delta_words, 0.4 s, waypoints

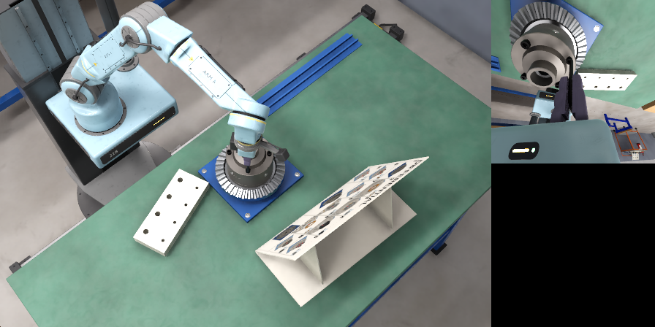R -43 1259 724, -5 100 -2, -20 -3 -98, 5. Base. Camera 1453, -3 87 49, 100 4 0

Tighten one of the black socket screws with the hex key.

R down 3 away 1 cw 9 close 5 B500499500
